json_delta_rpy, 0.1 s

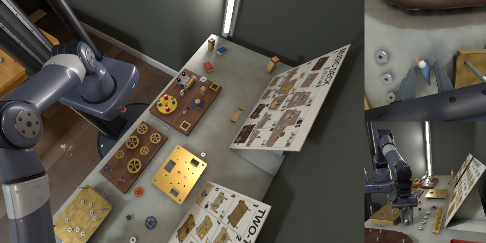R 361 -547 24, 0 0 -100, -100 0 0, 32. Base. Camera 625 -280 720, -22 37 -90, 92 37 -8

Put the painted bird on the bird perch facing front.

{"arm": {"position": {"x": -0.2, "y": 0.3, "z": -2.7}}}
